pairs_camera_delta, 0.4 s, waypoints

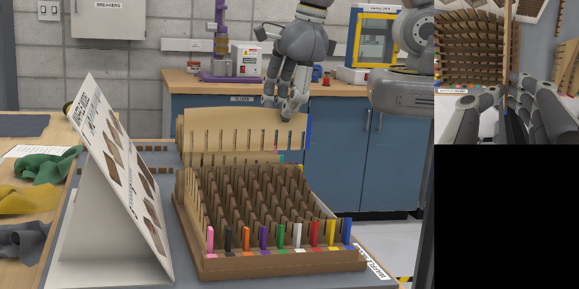R 137 -72 1023, -21 92 33, -19 -37 91, 0, tips 0 -13 175, 30 10 178, 0 10 178, -30 10 178. Base. Camera 428, 5 -96 -27

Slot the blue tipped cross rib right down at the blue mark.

position x=+0 y=+22 z=-17 rotation rx=-0.3 ry=-0.1 rz=+0.1 grip=+1 thumb thumb_x=+0 thumb_y=+27 thumb_z=-15 index index_x=+0 index_y=-15 index_z=-7 middle middle_x=+0 middle_y=-15 middle_z=-7 ring ring_x=+0 ring_y=-14 ring_z=-6 | base forward=+0 left=+0 turn_left=+0.0
